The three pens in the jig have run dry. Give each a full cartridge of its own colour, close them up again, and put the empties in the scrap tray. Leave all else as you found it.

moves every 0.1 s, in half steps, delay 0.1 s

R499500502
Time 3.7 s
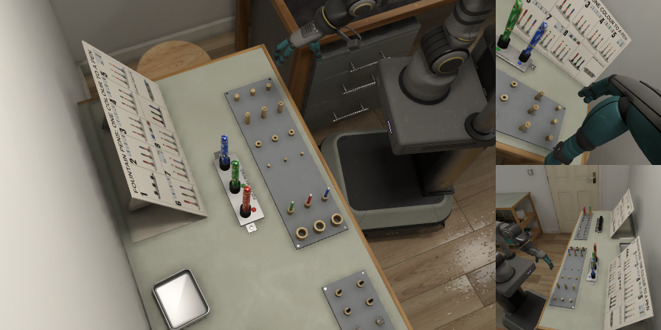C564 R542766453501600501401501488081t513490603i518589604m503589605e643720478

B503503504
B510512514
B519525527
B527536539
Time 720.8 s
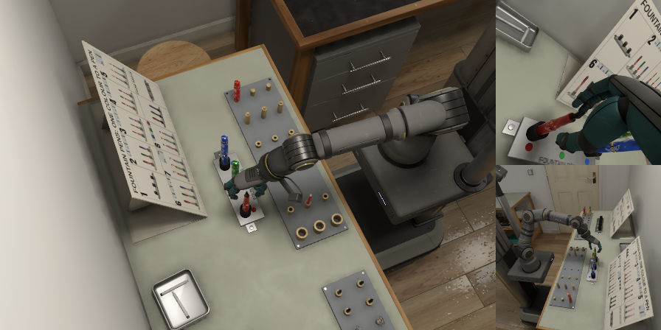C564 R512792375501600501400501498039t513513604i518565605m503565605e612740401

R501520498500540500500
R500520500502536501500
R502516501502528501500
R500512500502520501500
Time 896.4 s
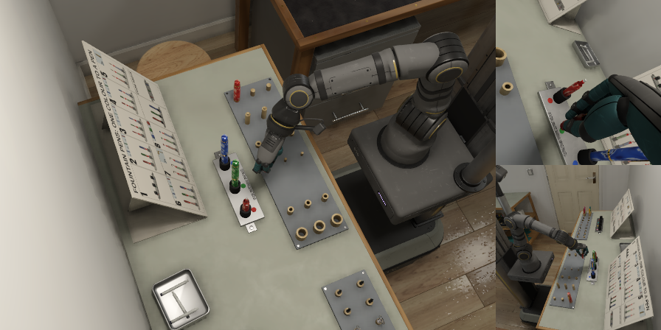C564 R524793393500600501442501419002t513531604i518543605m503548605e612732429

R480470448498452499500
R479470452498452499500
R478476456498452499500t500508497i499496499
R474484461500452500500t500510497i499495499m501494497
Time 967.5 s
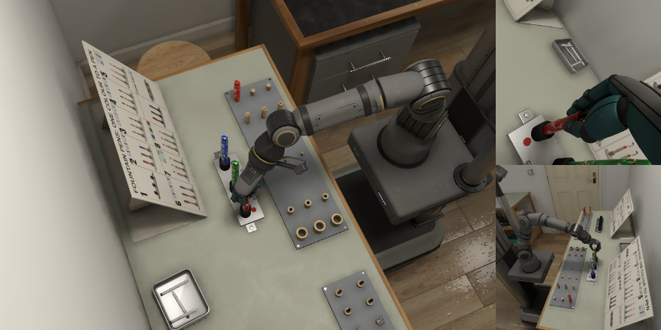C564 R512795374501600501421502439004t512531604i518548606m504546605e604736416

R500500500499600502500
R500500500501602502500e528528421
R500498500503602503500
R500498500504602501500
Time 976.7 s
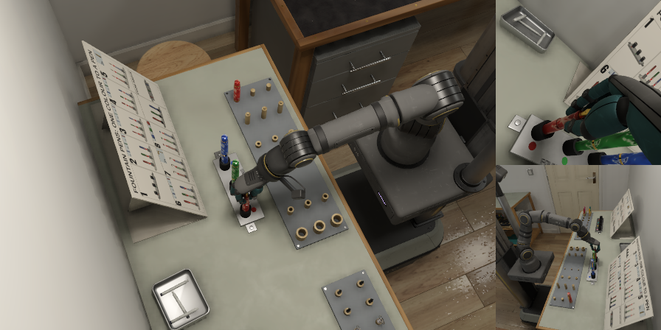C564 R512795374502600501401502486003t511531605i519548606m503545605e609737409

R498498499502588501500
R498498499500588500500i500485494e492558416
R500498500500586500500
R500498500500586500500
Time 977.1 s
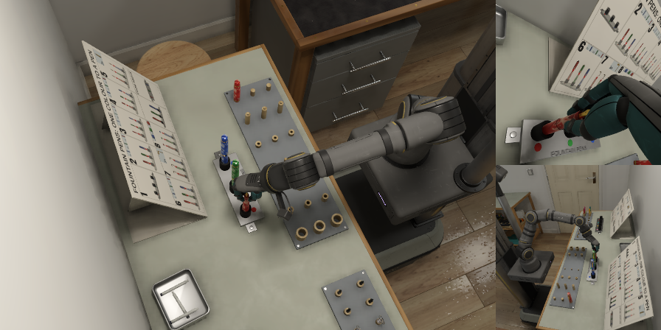C564 R512795374502600501406501533003t511531605i518548606m503545605e610744397

R498498499500586500500
R498498499500586500500i497485494m501496498
R498498501500586500500
R498498501500584500500
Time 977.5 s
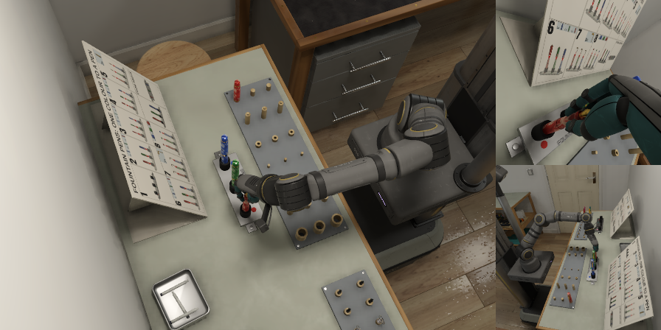C564 R512795373501600500431501572001t510532604i520546606m503546605e604754387

R498498501500574500500t505518493i496490495
R497500503501558498500
R499500504499538498500
Rt508516494m501491496
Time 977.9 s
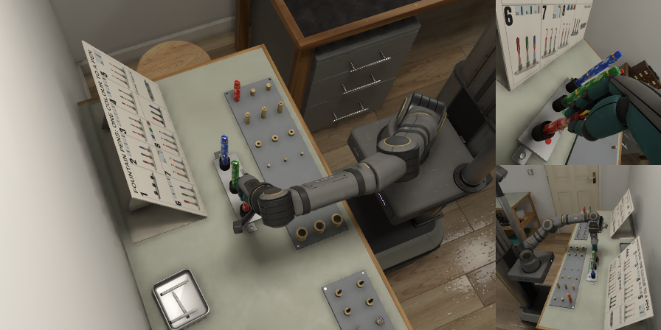C564 R512795373500600500465500594000t507534603i520544605m503549606e591764386

hold
hold
hold
hold
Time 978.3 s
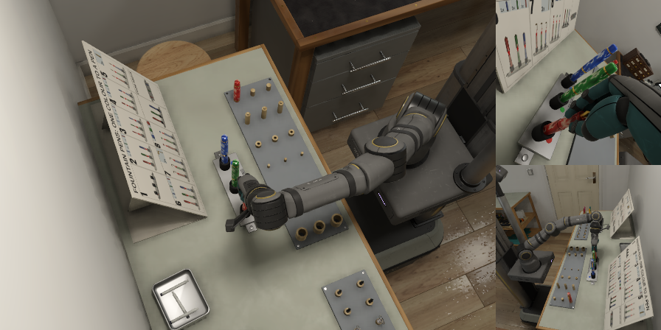C564 R512795373501600500474500597000t506534603i519544605m504549606e587767387

R499498502500500500500
hold
Rt510516494
hold
R501498502t506510497i498495498m500494497
R503498503t501502500i500499500m500499500
R505498504498500499500t500499500i500501500m500501500
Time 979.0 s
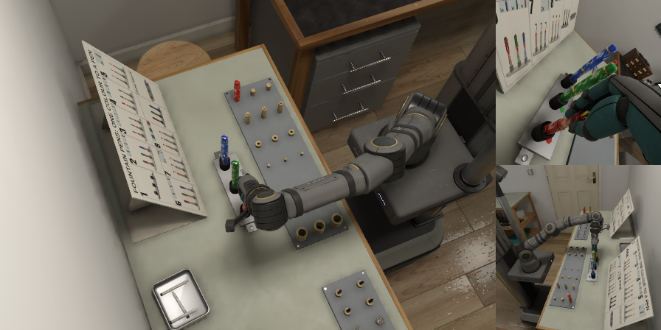C564 R511795373501600500474500597001t506533603i519545605m503549606e587767387

Rt500499500i500501500m500502500
Rt501498500i500502500m500502500
Rt501498500i500502500m500503500
Rt503492500i500508499m500507499
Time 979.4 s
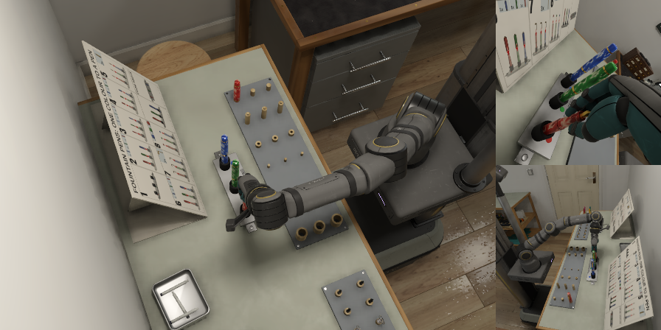C564 R512795373501600500474500597005t505531604i520547605m503551606e587766387

Rt504492500i499509499m500505499
Rt505494501i498509499
Ri498504500
Rt503499500i499500500
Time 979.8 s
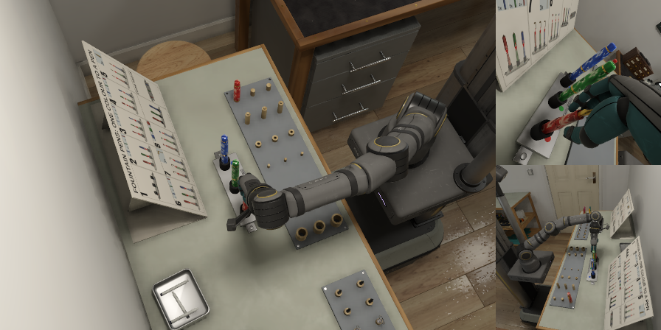C564 R512795373501600500474501597020t509524604i519556605m503556605e588766387

R499500502i499498501
R501502502500492500500
R501502504500474500500t501499500
R499500504500450500500
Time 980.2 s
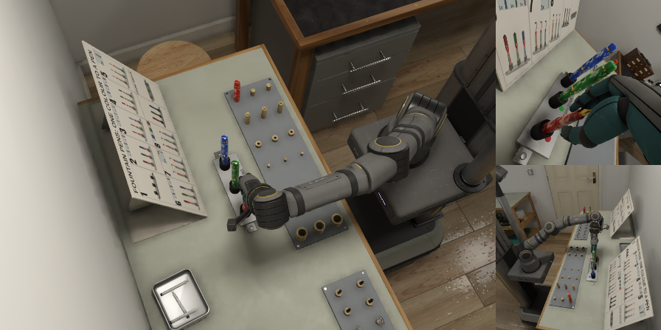C564 R512795373501600500472501596021t512523604i517556605m503556605e588766387

R499498504500420500500
R499498504500396500500
R501498504500380500500
R501500502500374500500
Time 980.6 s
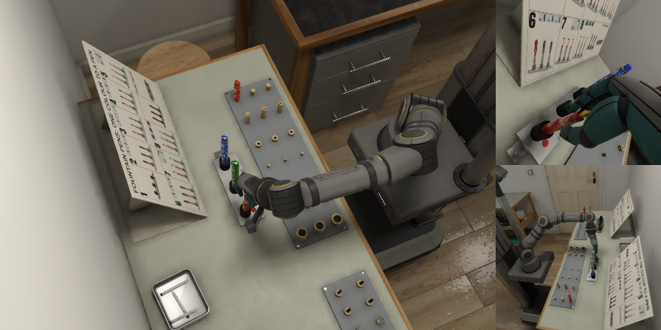C564 R512795374501600500435501576021t513522604i517556605m503556605e600757386

R499502502500372500500
R500502500500372500500
R500500500500372500500
R500498500498372501500
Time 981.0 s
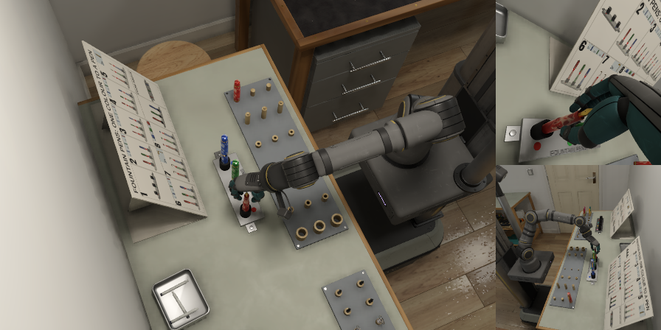C564 R512795374503600501402502517021t513522604i517556605m503556605e610743399

R499496502498374501500
R498492501497380503500
R498490501497398503500
R498494501495422503500
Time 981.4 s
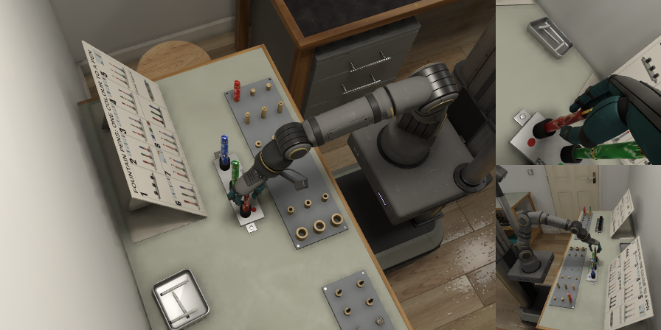C564 R512796374502600503412503452021t513522604i517556605m503556605e606736414

R496504501495452503500
R498512501
hold
hold
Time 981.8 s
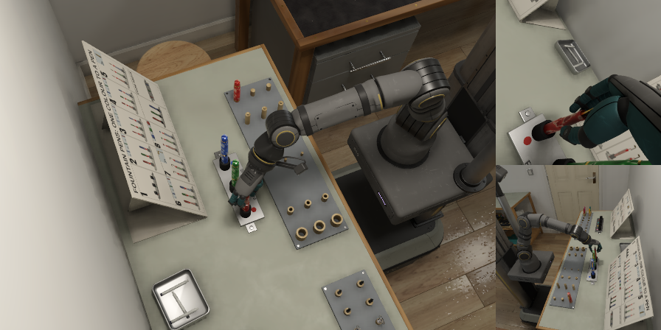C564 R512796374500600501428501431021t513522604i517556605m503556605e602737417

R500502500501500498500
hold
hold
R498500501
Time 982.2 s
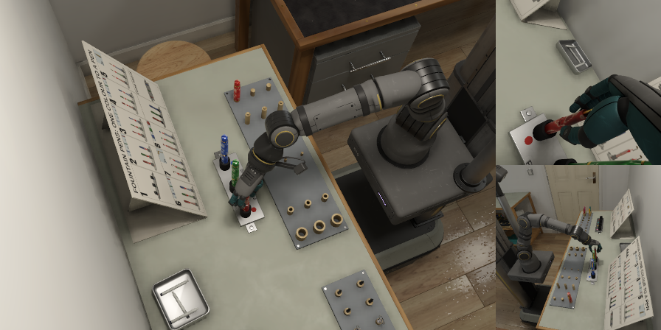C564 R512797374500600501428501430021t513522604i517556605m503556605e602737417

hold
Rt500503500i500495500m500496500
R498498501t500504500i500494500m500495500
R496498501i500494500m500495500
Rt500503500i500494500m500495500
Rt500503500i500498499m500495500
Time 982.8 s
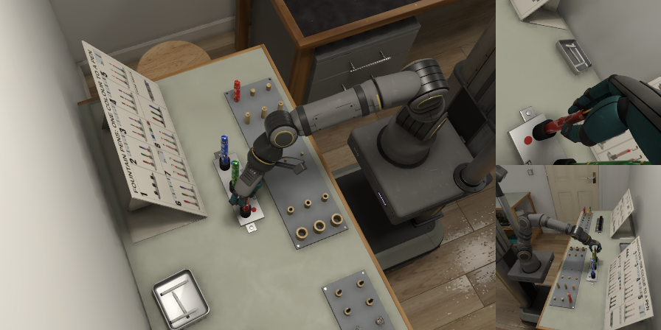C564 R512797374500600501428501430013t513526604i517551606m503552605e602737417

Rt500503500m500495500
Rt500499500m500495500
Rm500495500
Rt500503499m500500499
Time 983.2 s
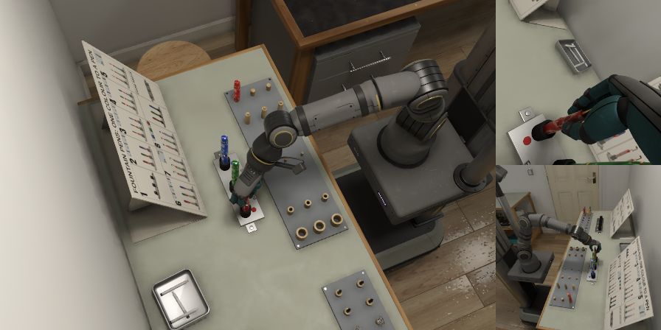C564 R511797374500600501428501430008t513527604i518550605m503546605e601737417

Rt501511497i500494498m500499498
Rt501513497i500492498m500498498
R499498502
Rt500511497i499491497m501497499
Rt500512496i499490496m501497499
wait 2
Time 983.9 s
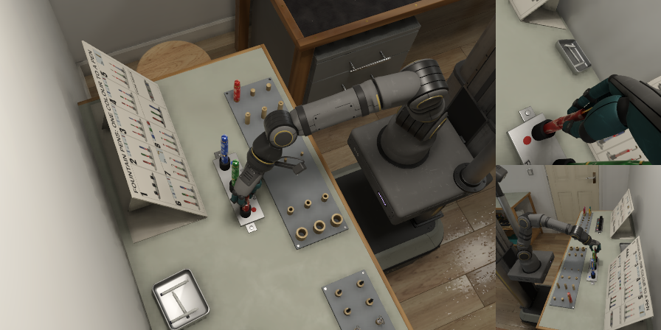C564 R511797374500600501428501430004t513529604i518549605m504543604e601737417

R499500502500510500500t501515495i499488496m500497499
R499500502500520500500t502518493i499487495m500496499
R501500502500528500500i499486495
R501500502500530500500t502519492i499485494m500496498
R499500502500530500500m500495497
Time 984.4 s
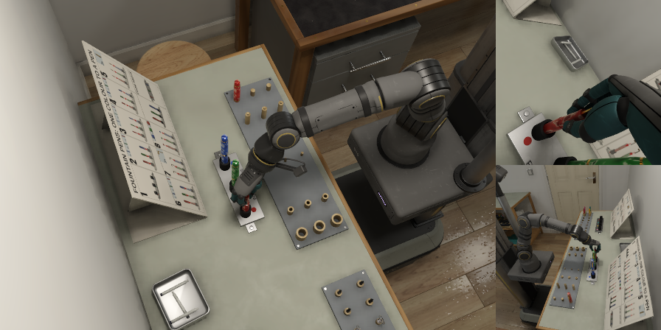C564 R512797375501600501423501436003t513530604i518549605m504543605e603737417

R499500502500532500500t503519492i498484493
R499500502500532500500t503519492
R499500502500532500500t504520492i499483493m501497499e515500484
R499500502500532500500t505521491i501482492
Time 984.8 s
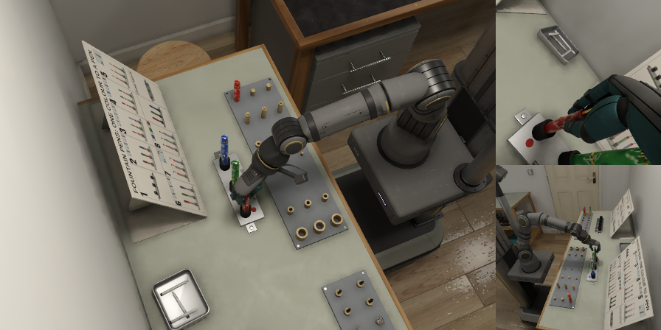C564 R512797374501600501413501450003t512530604i515550606m503542604e605736416

R500500500500532500500
R500500500500532500500t505518493i500484493
R498500499500532500500t505520491i501483492
R498500499500532500500t506522490i500481492m500495498
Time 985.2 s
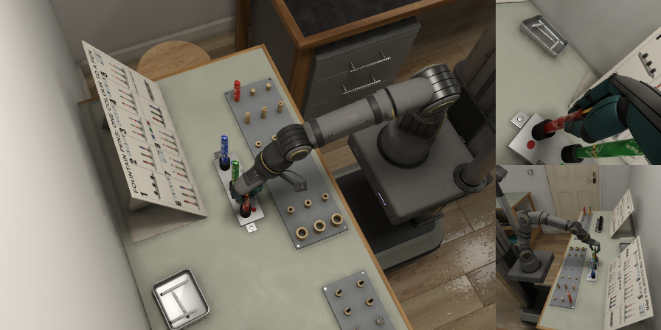C564 R512797374501600501406501466003t511530604i517549605m504542604e607736413

R499500498502530501500t506520491i497484492m500497498
R499500498502522501500t506522490i495484492
Rt508523490i497481491
hold
